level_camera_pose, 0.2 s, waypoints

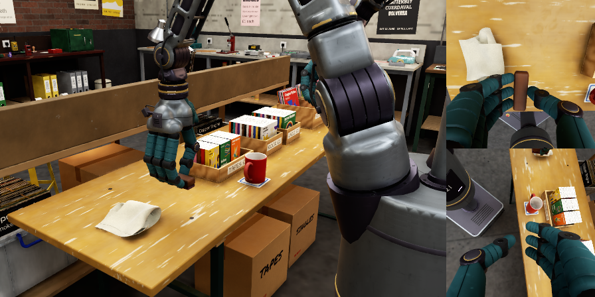R 348 282 1367, -40 89 -22, -75 -18 64, 25, tips 0 -28 232, 37 25 235, 0 25 234, -37 25 235. L -133 451 1062, 1 100 1, 55 -2 83, 31, tips 0 30 232, 37 -27 235, 0 -29 234, -37 -31 234. Camera 580, 0 33 94, 100 -1 0
R587570592460589478425482564025t500500500i500500500m500500500r500500500 L467613516501600501555498583031t500500500i500500500m500500500r500500500

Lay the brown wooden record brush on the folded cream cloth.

R587571592459589478425482564025i500501500m500501500 L454613508499600500555501584017t500487495i500508498m500505498r500507498
